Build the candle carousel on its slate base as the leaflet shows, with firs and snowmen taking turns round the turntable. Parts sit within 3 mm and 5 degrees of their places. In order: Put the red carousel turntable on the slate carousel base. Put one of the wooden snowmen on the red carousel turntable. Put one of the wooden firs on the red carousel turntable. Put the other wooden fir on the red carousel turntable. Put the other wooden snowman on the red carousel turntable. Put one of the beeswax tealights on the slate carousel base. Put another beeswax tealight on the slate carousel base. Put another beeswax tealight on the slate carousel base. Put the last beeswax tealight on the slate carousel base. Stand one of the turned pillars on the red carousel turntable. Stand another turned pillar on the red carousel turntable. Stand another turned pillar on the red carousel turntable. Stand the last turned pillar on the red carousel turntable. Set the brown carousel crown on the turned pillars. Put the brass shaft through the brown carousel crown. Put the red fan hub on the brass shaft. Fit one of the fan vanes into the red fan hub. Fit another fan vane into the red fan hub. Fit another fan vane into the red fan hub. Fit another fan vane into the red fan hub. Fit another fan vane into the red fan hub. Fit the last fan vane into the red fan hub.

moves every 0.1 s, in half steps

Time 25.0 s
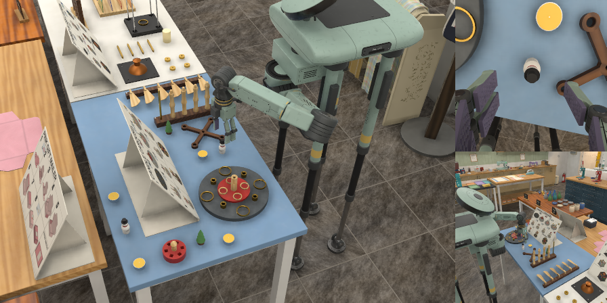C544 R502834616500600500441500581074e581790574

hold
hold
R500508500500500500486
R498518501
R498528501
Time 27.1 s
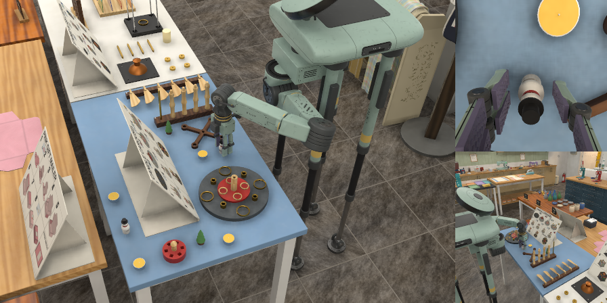C544 R502853616500600499441500581045e581797572

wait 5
R500500500500500500494
hold
hold
hold
hold
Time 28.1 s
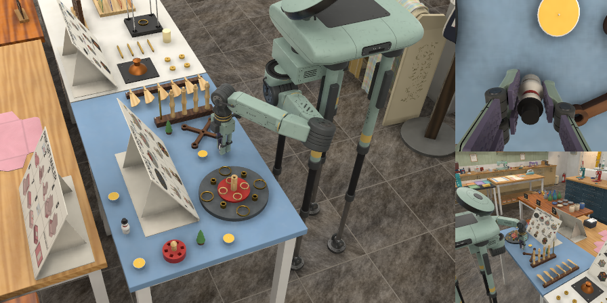C544 R502853616500600499441500581024e581797572

R500484500
R500468500
R500452500
R501444497
R503440493
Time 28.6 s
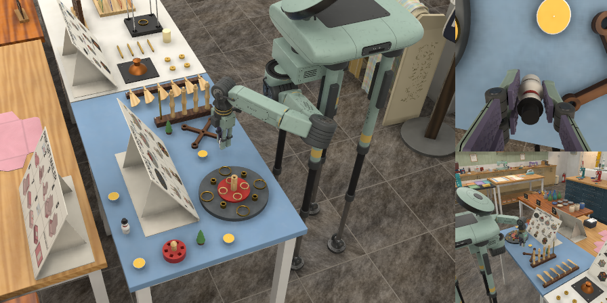C544 R502844616500600499441500581024e581794573

R507442488
R516452473500502500500
R524466456e543500515
R532480439502504499500e562490526
R536486427e567492530
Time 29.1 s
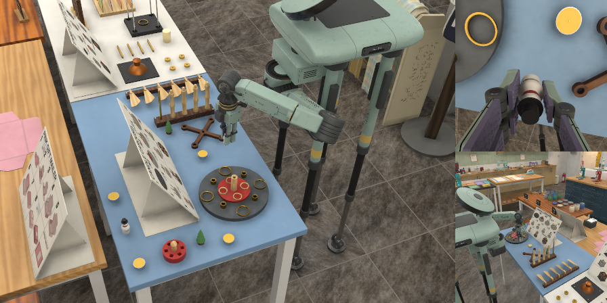C544 R507833607500600500443500582024e590791577

R538488426500504500500e562498529
R537488424497504499500e557490532
R535490422497504499500e549492528
R535496422e538508518
R530504428500502500500e527520509
